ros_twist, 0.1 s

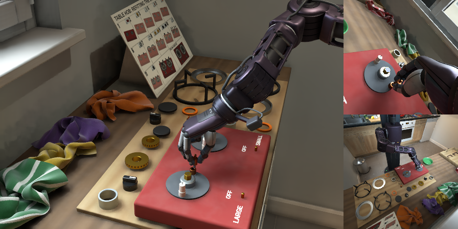R 495 146 100, 7 5 -100, 83 54 8, 4, tips 13 29 104, 20 46 105, 6 46 105, -8 36 47, -18 35 43. Base. Camera 201 756 586, 44 -76 -49, -87 -50 0

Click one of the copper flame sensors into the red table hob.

twist: {linear: {x: 0.007, y: 0.009, z: -0.020}, angular: {x: 0.00, y: 0.00, z: 0.00}}
gripper: {position: 0.000}
thumb: {thumb_x: 0.011, thumb_y: 0.000, thumb_z: 0.000}
index: {index_x: 0.006, index_y: 0.009, index_z: 0.008}
middle: {middle_x: 0.000, middle_y: 0.000, middle_z: 0.000}
ring: {ring_x: 0.000, ring_y: 0.000, ring_z: 0.000}
little: {little_x: 0.000, little_y: 0.000, little_z: 0.000}
cmd_vel: {linear: {x: 0.000, y: 0.000}, angular: {z: 0.00}}
